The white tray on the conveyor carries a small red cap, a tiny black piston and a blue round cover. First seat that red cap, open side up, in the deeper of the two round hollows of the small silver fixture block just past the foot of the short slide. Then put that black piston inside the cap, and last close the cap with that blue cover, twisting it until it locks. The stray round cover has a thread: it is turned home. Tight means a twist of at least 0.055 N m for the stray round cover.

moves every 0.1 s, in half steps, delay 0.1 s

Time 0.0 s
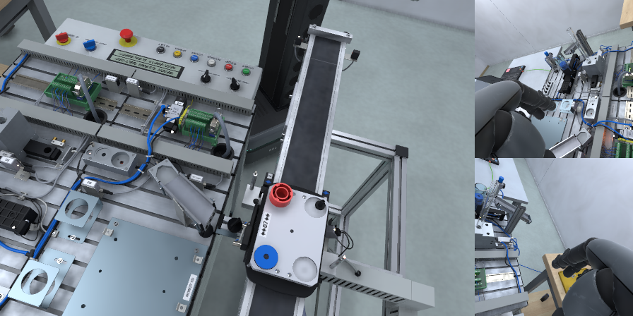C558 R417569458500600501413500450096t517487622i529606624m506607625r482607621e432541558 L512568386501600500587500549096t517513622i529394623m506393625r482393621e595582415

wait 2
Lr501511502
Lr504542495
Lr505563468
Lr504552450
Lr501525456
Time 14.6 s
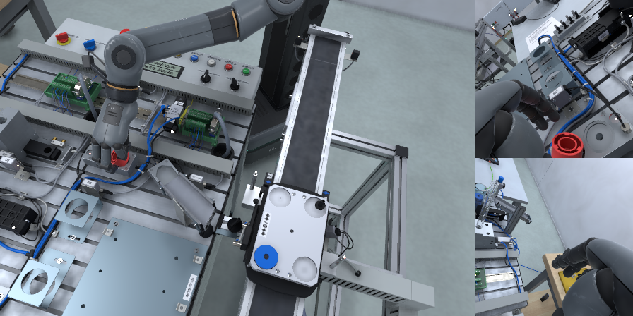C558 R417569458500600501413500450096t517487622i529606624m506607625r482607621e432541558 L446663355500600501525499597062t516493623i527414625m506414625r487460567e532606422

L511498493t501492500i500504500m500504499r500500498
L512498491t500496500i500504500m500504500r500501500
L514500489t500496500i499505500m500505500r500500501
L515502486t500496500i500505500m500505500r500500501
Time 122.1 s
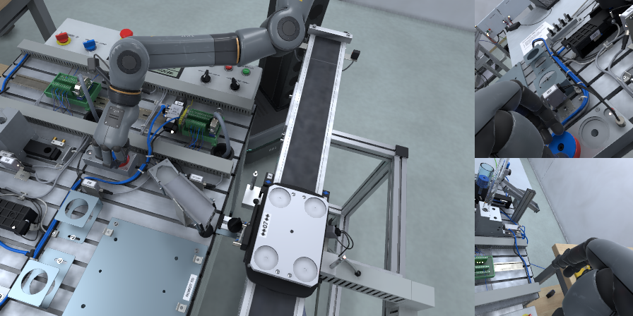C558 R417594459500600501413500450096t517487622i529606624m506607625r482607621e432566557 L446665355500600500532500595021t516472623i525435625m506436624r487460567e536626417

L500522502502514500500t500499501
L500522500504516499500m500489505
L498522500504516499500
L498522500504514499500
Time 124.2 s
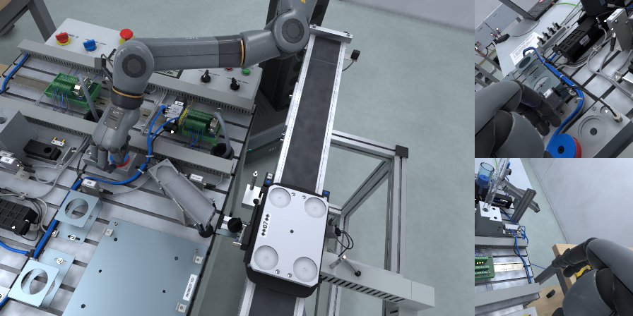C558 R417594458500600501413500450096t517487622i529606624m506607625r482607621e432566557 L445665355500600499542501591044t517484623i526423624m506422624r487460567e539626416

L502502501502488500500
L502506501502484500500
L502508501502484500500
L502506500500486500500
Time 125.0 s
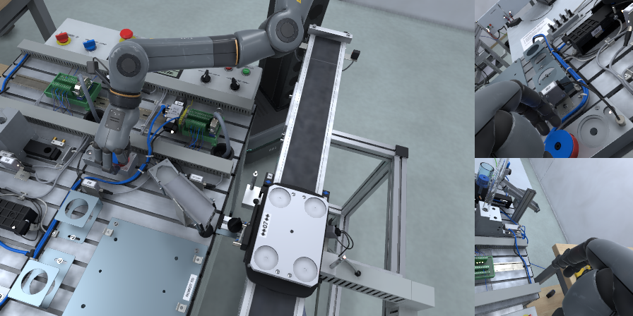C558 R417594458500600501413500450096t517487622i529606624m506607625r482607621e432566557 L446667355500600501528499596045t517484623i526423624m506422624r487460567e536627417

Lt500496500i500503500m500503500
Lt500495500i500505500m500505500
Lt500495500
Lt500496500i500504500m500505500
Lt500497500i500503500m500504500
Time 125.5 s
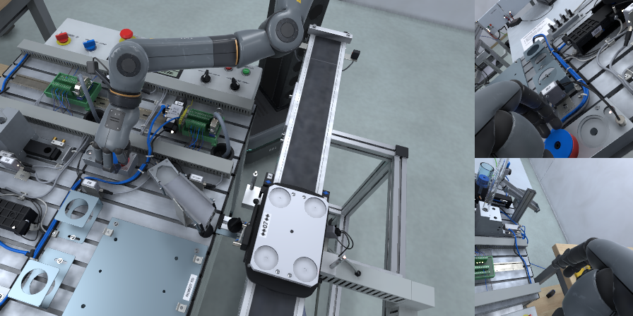C558 R417594458500600501413500450096t517487622i529606624m506607625r482607621e432566557 L446667355500600501529499596034t517479623i526428625m506428625r487460567e536627417

Lt500499500i500501500m500501500
Lt500495499i500502499m500501499r500500498
Lt500490498i500504499m500503498r500500497
Lt500489498m500504498
Lt501489498i500505499m500505499r500500497
Lr500500497
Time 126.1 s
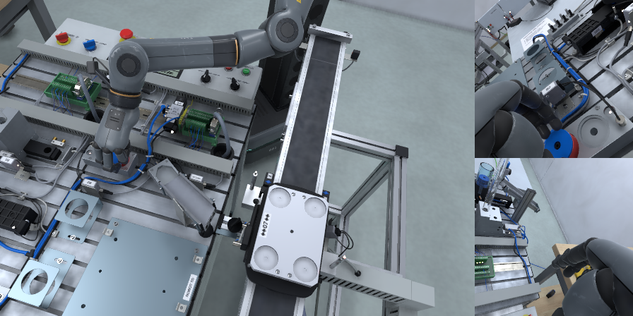C558 R417594458500600501413500450096t517487622i529606624m506607625r482607621e432566557 L446667355500600501529499596032t517477623i526429624m506428624r487459565e536627417

Li500506499m500506499r500500497
L500502500r500500497
Lr500500497
hold
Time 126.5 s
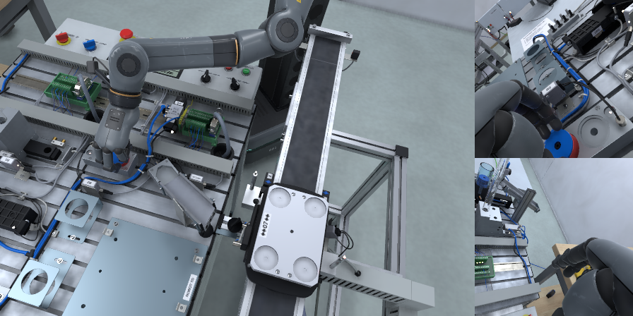C558 R417594458500600501413500450096t517487622i529606624m506607625r482607621e432566557 L446667355500600501529499596031t517477623i526429624m506429624r487459561e536627417

Lt500495500i500502500m500502500r500500499
Lt500501500i500499500m500499500r500500502
hold
Lt500501500i500498500m500499500
Lt500502500i500498500m500498500
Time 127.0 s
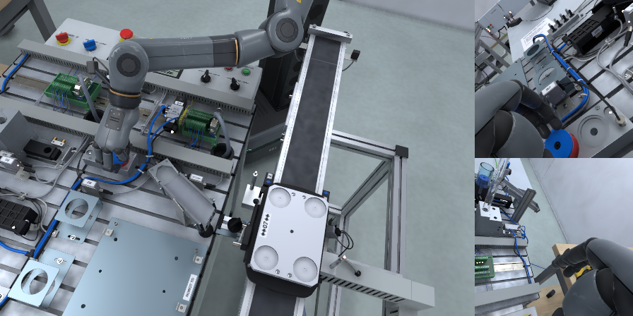C558 R417594458500600501413500450096t517487622i529606624m506607625r482607621e432566557 L446667355500600501529499596035t517479623i526427624m506427624r487459561e536627417

Li500498500m500498500
Lt500502500m500498500
Lr500500501
L500498500t500502500i500499500m500499500r500500503
L500496500t500499500m500501500r500500505
Lt500495500i500504500m500505500
Lr500500503
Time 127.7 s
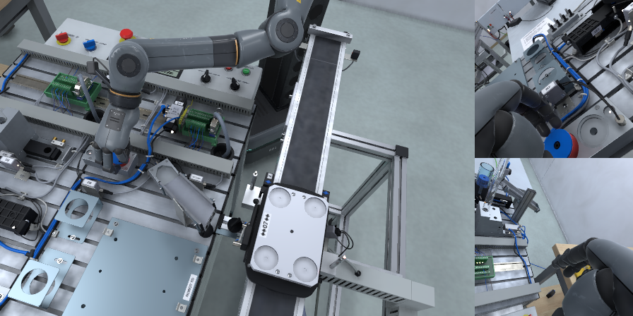C558 R417594458500600501413500450096t517487622i529606624m506607625r482607621e432566557 L446667355500600501529499596040t517481623i526425624m506425624r487460564e536627417

Lt500496500m500505500
Lt500499500i500499500m500501500
Lt501495499i500501500m500502499r500500499
Lt501490498i500503499m500504498r500500497
Lt501488498i500505499m500505498
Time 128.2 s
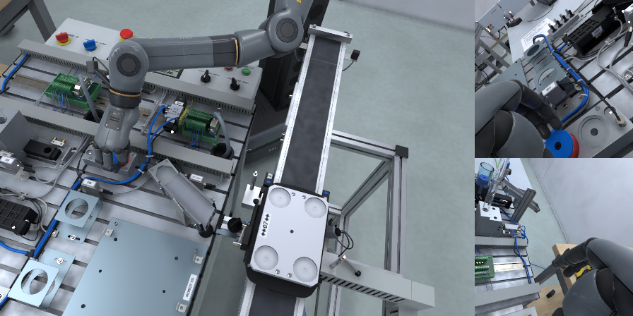C558 R417594458500600501413500450096t517487622i529606624m506607625r482607621e432566557 L446667355500600501529499596034t517478624i526428624m506428625r487460567e536627417

Li500505499m500506498r500500497
Lt500492499i500504500m500505499r500500497
Lt500496499i500502500m500504499r500500497
Lr500500497
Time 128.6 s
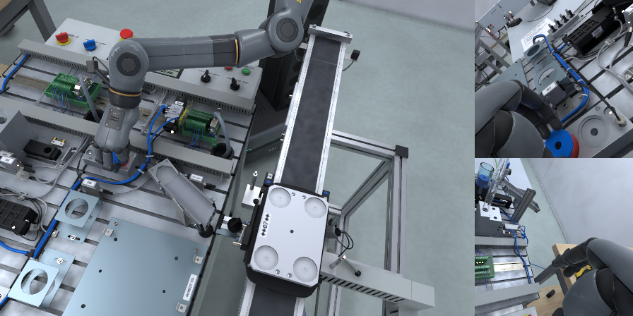C558 R417594458500600501413500450096t517487622i529606623m506607625r482607621e432566557 L446666355500600501529499596031t517476623i526429624m506429624r487459562e536627417

Lt500495499r500499498
hold
L500504502
L500506502
L500510500
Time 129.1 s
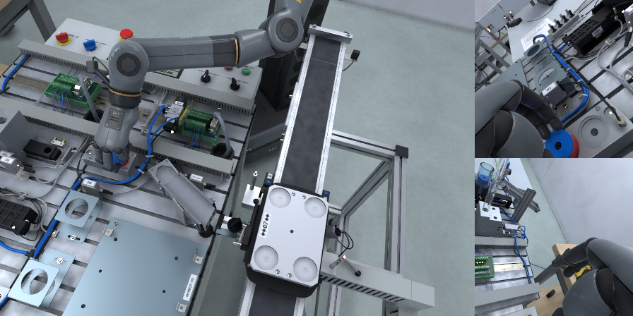C558 R417594458500600501413500450096t517487622i529606624m506607625r482607621e432566557 L446667355500600500528500596032t517477623i526429624m506429624r487459560e536627417

L500510500
L500512500
Lt501492499i500503500
L502512500t501490498
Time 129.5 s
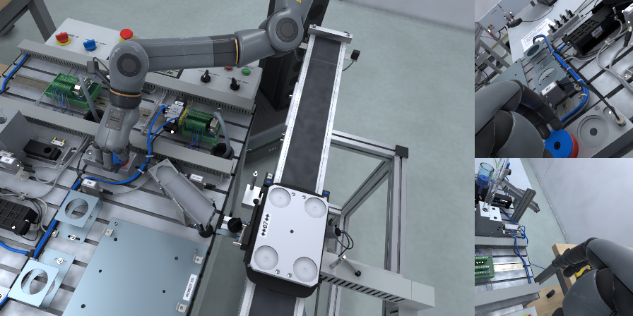C558 R417594458500600501413500450096t517487622i529606624m506607625r482607621e432566557 L446667355500600500529500596033t516478623i526429624m506429624r487459560e535627417

L502514500t501489498i500504499m500504499r500499499
L502514500502504500500
L500514500502508500500t501488498m500505499r500499498
L500514500501510498500
L502514500501512498500
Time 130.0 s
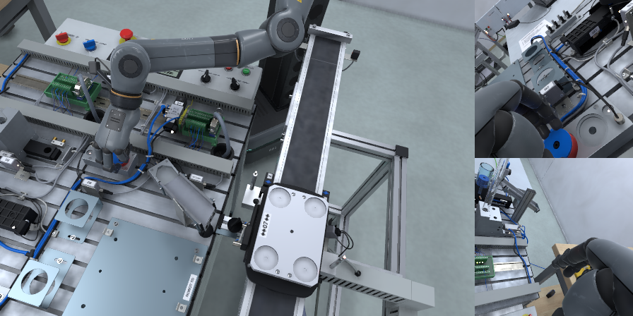C558 R417594459500600501413500450096t517487622i529606624m506607625r482607621e432566557 L446667355500600500531500595032t517477623i526429624m506428624r487458559e536627417

L502516500500512500500
L502516500500512500500
L500514500502510500500
L500516500502508500500
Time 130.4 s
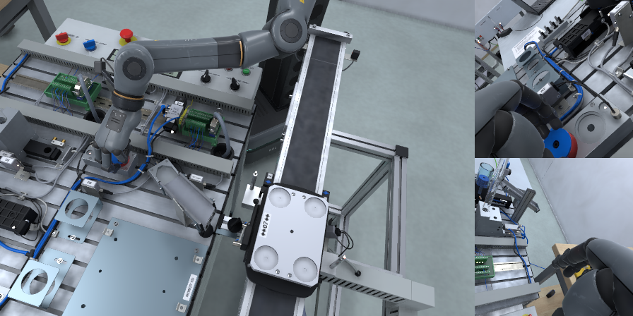C558 R417594459500600501413500450096t517487622i529606624m506607625r482607621e432566557 L446668355500600500539500592032t517477623i526428624m506428624r486457558e538627416

hold
L502516500501504498500
L502516500501504498500
L502516500502504500500
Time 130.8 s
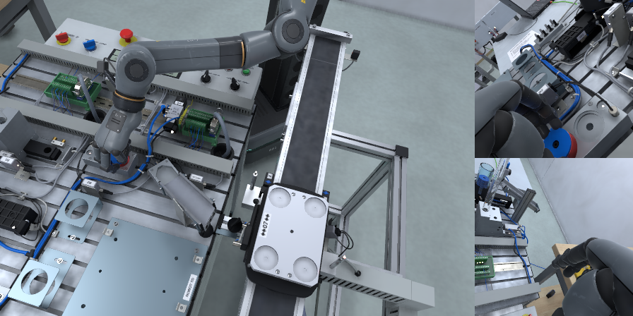C558 R417594459500600501413500450096t517487622i529606624m506607625r482607621e432566557 L446668355500600500543500590032t517477623i526428624m506428624r486457558e539627416

L502516500502504500500
L502516500502504500500
L502516500501506498500t499489498i500505499r500500499
hold
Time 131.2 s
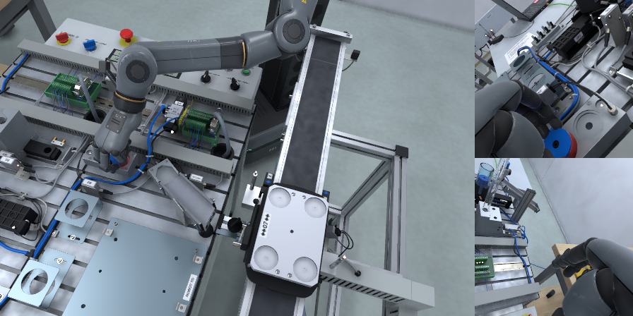C558 R417594459500600501413500450096t517487622i529606623m506607625r482607621e432566557 L446668355500600500546500589032t517477623i526428624m506428624r486457558e539627416

L500516500502504500500
L502516500502504500500
L502518500502506500500
L502518500500510500500
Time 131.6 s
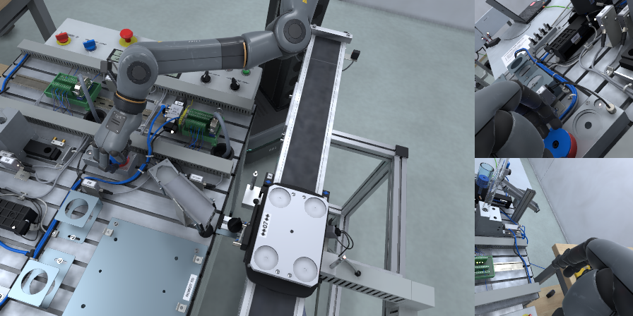C558 R417594459500600501413500450096t517487622i529606624m506607625r482607621e432566557 L446668355500600500548500588032t517477623i526428624m506428624r486457557e540627416

L502516500500512498500
L502516500501512498500
L500516500502512500500
L502516500502512500500
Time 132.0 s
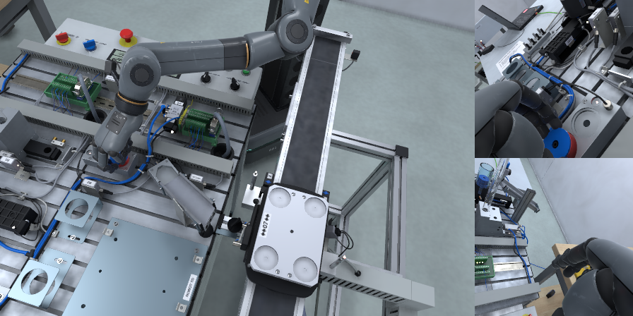C558 R417594459500600501413500450096t517487622i529606624m506607625r482607621e432566557 L446668355500600500555500583032t517477623i526428624m506428624r486457557e541627415

L502516500501512498500
L502516500501512498500
L502516500502512500500
L502516500502514500500
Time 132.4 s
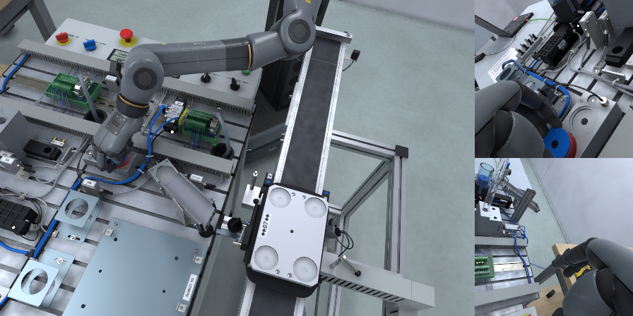C558 R417594459500600501413500450096t517487622i529606624m506607625r482607621e432566557 L446668355500600500561500579033t517477623i526428624m506428624r486457557e542627415

L502514500500514500500
L501514498500512500500
L501516498500512500500
L501516498500512498500
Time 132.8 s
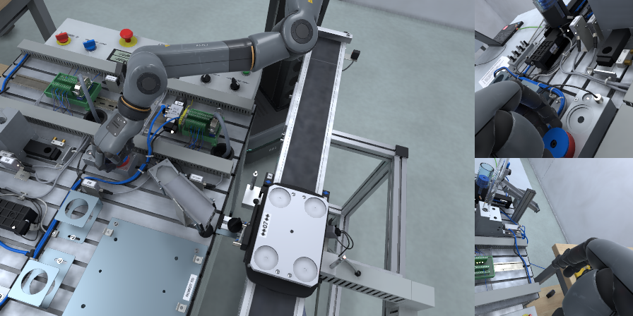C558 R417594459500600501413500450096t517487622i529606623m506607625r482607621e432566557 L446668356500600500569500572033t517477623i526428624m506428624r486457557e543626414

L503516497500510498500
L503516497500506500500
L503518497502504500500
L500504498500498500500
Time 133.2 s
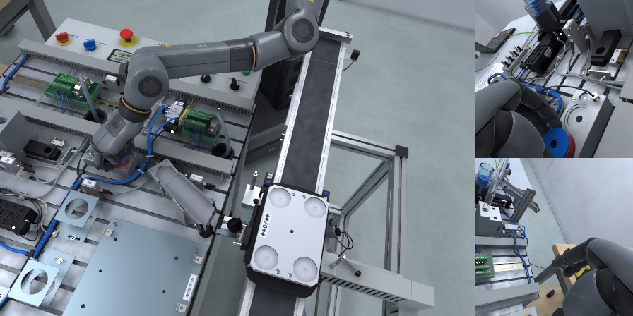C558 R417594459500600501413500450096t517487622i529606624m506607625r482607621e432566557 L446668356500600500573500568033t517477623i526428624m506428624r486457557e544626414

hold
hold
L500504498
hold
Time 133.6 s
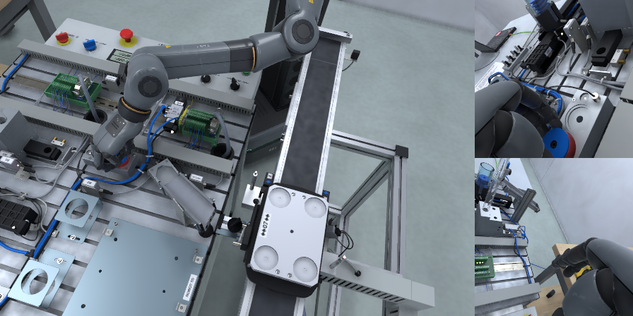C558 R417594458500600501413500450096t517487622i529606624m506607625r482607621e432566557 L446668355500600500572500569033t516478623i526429624m506428624r486457557e544626414

L500502498
hold
Lt500494499i500502500m500503500
Lt500499500i500499500m500500501
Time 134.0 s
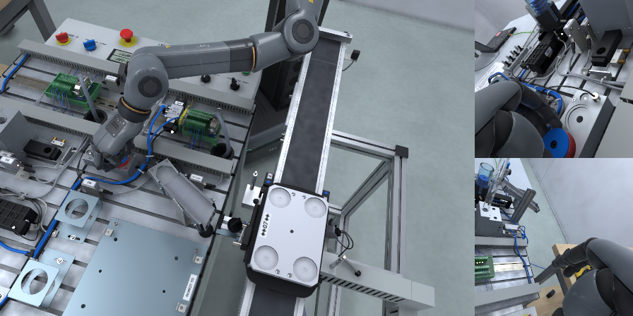C558 R417594458500600501413500450096t517487622i529606624m506607625r482607621e432566557 L446668355500600500573500569035t516480624i526428624m506428625r486457557e544626414

Lt500501500m500499500
Lt500501500i500498500m500498500
Lt500502500i500498500m500497500
Lt500502500i500497500m500497500
Lt500504500m500497500
Lt500504500
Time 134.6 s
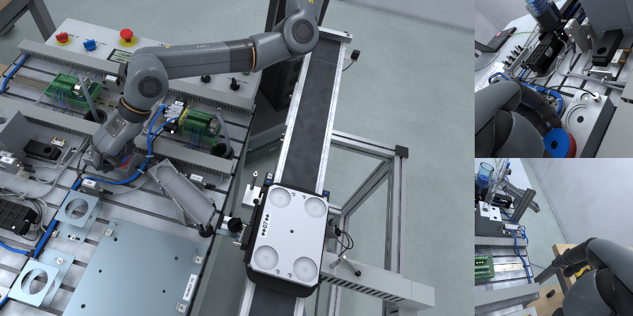C558 R417594458500600501413500450096t517487622i529606624m506607625r482607621e432566557 L446668355500600500572500569039t516481623i526425624m506425625r486457557e544626414

Lt500504500
hold
L500500500
L500498500500498500500
L500496500500492500500t500499500
L500492500500488500500t500499500
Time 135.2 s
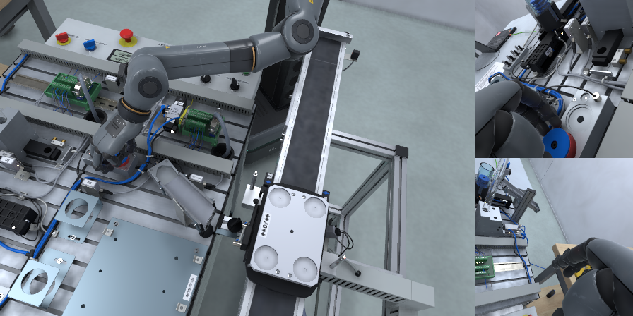C558 R417594458500600501413500450096t517487622i529606623m506607625r482607621e432566557 L446668355500600500572500570044t516485623i526425624m506423625r486457557e543626414

L500490500500484500500i500499500m500499500r500501505
L500490502500478500500
L500490500500474500500i500498501r500501505
L500488500500472498500r500501505
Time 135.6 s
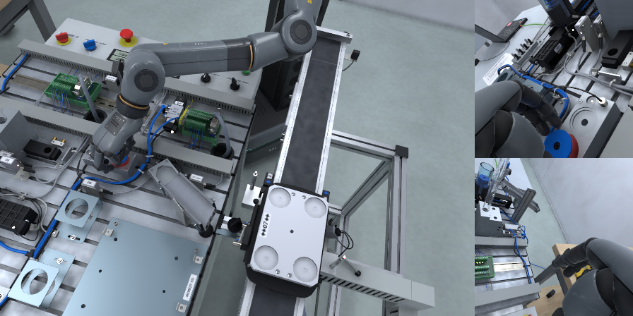C558 R417594458500600501413500450096t517487622i529606623m506607625r482607621e432566557 L446667355500600501561500579044t516484623i526424624m506423625r487458561e542626415

L498490500500472498500r500501505
L498492500500470500500t501500500
L500496500500468500500
L500498502500466500500
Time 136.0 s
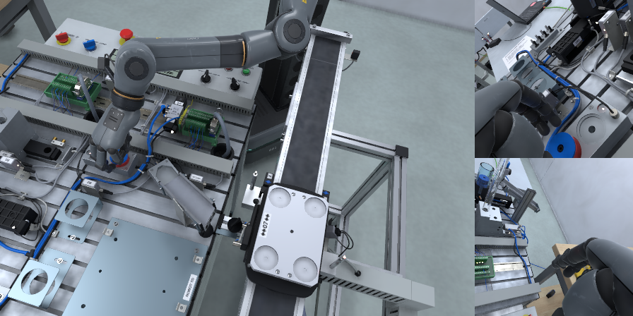C558 R417594458500600501413500450096t517487622i529606624m506607625r482607621e432566557 L446665355500600501545499589045t516484623i526422625m506422625r487460566e539626416

L500498502498466499500t500497500i500502500m500502500
L500500502500468498500t500493499i500504499m500504499r500500499
L500500500500468500500t500499500i500501500m500501500r500500501
L500500500500468500500t500497500i500503500m500502500r500501500
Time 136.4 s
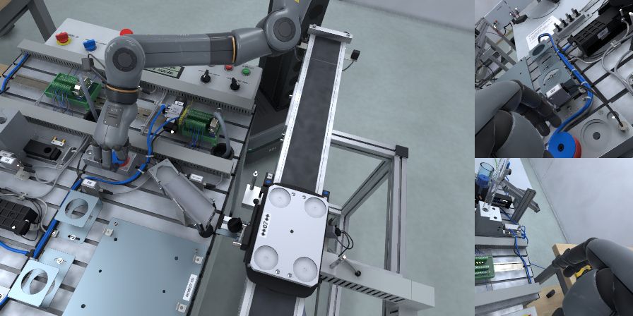C558 R417594458500600501413500450096t517487622i529606624m506607625r482607621e432566557 L446664355500600501518499598039t517480623i526425625m506425624r487459566e532627418

L500500500500472498500t500500501m500502500r500500501
L500500500500474500500t500499500i500501500m500501500
L500500500500478500500t500494499i500503499m500503499r500500498
L500498502500482500500t500496500i500504500m500504500r500500499
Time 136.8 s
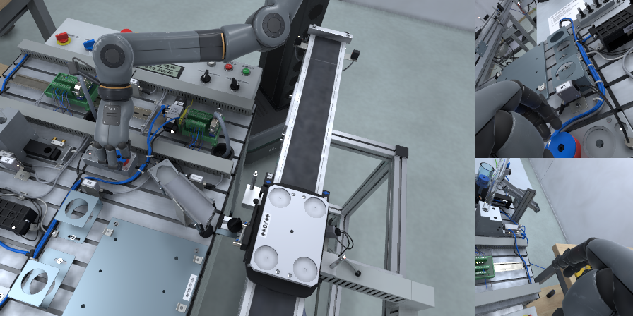C558 R417594458500600501413500450096t517487622i529606624m506607625r482607621e432566557 L446665355500600501499499600037t517480624i526427625m506426624r487460567e527626420

L500498500498486499500t500497500i500502500m500502500
L500500500500490500500t500501500r500500501
Lt500501500i500501500m500501500
L500500500500498500500t500496499i500503499m500503499r500500499
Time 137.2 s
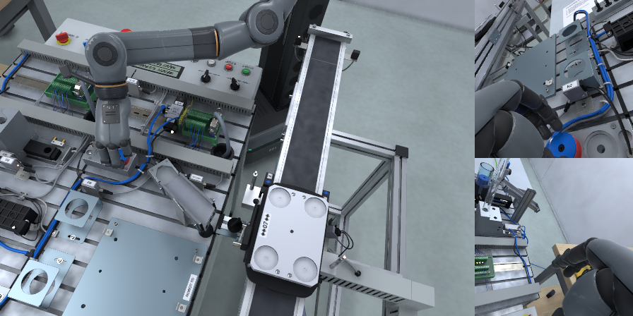C558 R417594458500600501413500450096t517487622i529606624m506607625r482607621e432566557 L446664355500600500488500599030t517476623i526429625m506429624r487460566e524625421

Lt500499500i500502500m500502500r500500501
Lt500499500r500500501
Lt500496500i500502500m500502500r500500499
Lt500501500i500499500m500500501r500499500
Lt500497500i500502500m500502500r500500499
L500500502t500502500i500499500m500499500r500500501
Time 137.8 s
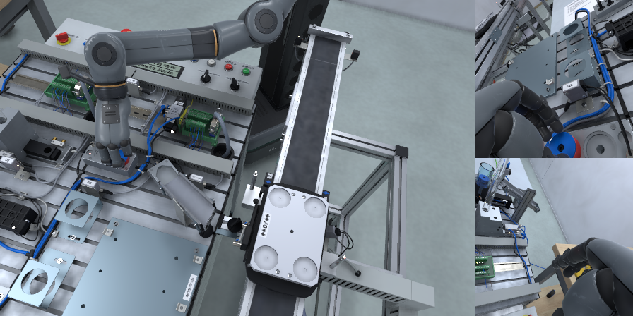C558 R417594458500600501413500450096t517487622i529606624m506607625r482607621e432566557 L445664355500600500488500599025t517474623i525432624m506432625r487459566e524625421

Lt500497500i500502500m500502499r500501500
Lt500500501m500502500r500500501
Lt500497500i500504500m500504500
Lt500497500i500504500m500504500
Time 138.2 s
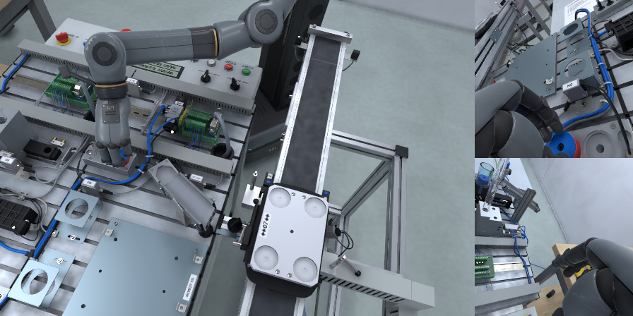C558 R417594458500600501413500450096t517487622i529606623m506607625r482607621e432566557 L445664355500600500488500599022t517472624i525434624m506434624r487460567e524625421

Li500501500m500501500
Lt500493498i500502499m500502499r500500498
Lt500501500i500499500m500499500r500500499
Lt500498500i500502500m500502500
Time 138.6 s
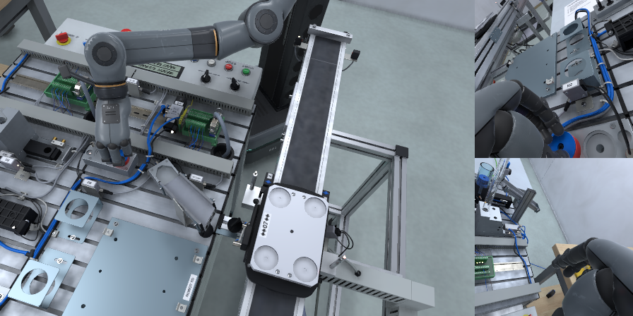C558 R417594458500600501413500450096t517487622i529606624m506607625r482607621e432566557 L446665355500600500488500599015t517468623i525436624m506436624r487460566e524625421

Lt500495499i500504500m500503500r500500497
Lt501491498i500505499m500505499
Lt500502500i500499500m500499500r500500501
Lt500505502i500498501m500498501r500500503
hold
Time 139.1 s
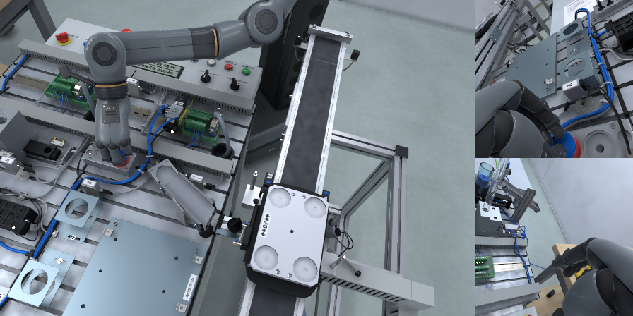C558 R417594458500600501413500450096t517487622i529606623m506607625r482607621e432566557 L445665355500600500488500599009t517464622i525439624m506439624r487460565e524625421

L500502502
hold
L502502500
hold
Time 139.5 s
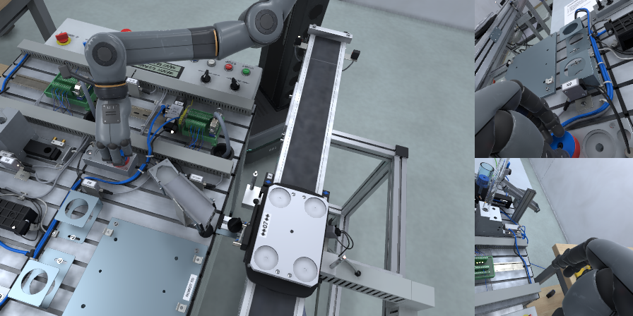C558 R417594458500600501413500450096t517487622i529606624m506607625r482607621e432566557 L446665355500600500488500599015t517469624i525438625m506437625r487459566e524625421

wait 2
L500504500
L500508502i500499500
L500512502
L500514502
L500514502i500499500
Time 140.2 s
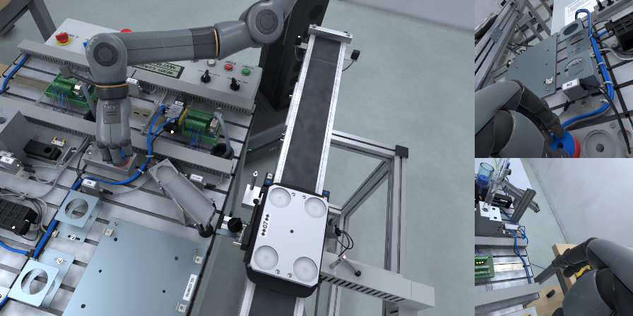C558 R417594458500600501413500450096t517487622i529606623m506607625r482607621e432566557 L446665355500600500488500599015t517469624i525438624m506437624r487459566e524625421

L499516502
L499518504
hold
L501518504504504499500
L501518504503510497500
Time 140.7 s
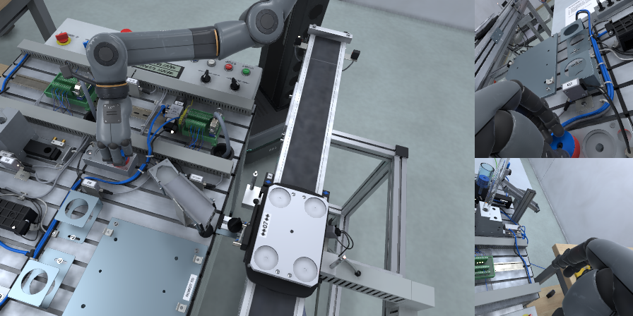C558 R417594458500600501413500450096t517487622i529606624m506607625r482607621e432566557 L446665356500600499488501599015t517469624i525437624m506437624r487459566e524625422

L500520502503516497500m500501501
L500520502504518499500
L499518504504516499500i500500501
L499520504504516499500
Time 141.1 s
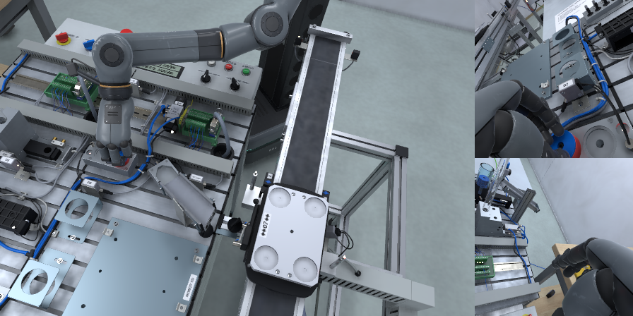C558 R417594459500600501413500450096t517487622i529606624m506607625r482607621e432566557 L446665355500600499498501600014t517469624i525436624m506439624r487459566e527626421

L499520502504516499500
R497502497 L499520502504512499500i500501500
L499520502504508499500m500498501
L497520503503506497500i500502500
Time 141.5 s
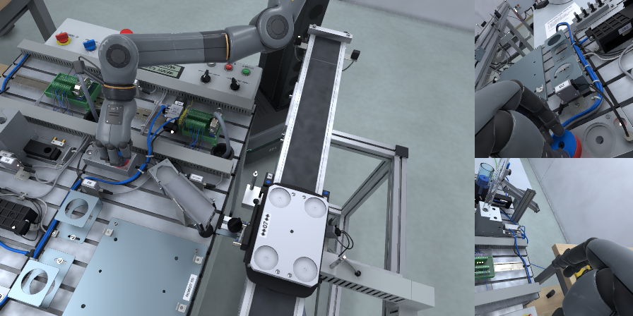C558 R417594459500600501413500450096t517487622i529606624m506607625r482607621e432566557 L446665355500600499507501600014t517469624i525436625m506439625r487459566e530627420

L497504497500500500500m500497501
hold
Lm500497500
L499504502502500500500
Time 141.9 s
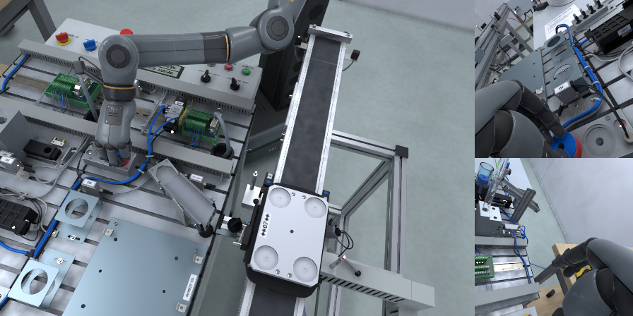C558 R417594458500600501413500450096t517487622i529606624m506607625r482607621e432566557 L446665355500600498508502600014t517469624i525438625m506438625r487459566e530628420

R500500500 Lt500500499
L498504500m500499500
L498502500i500500499m500501500
L500498500t500502500i500497499m500499500
Lt500508500i501491499m500493500
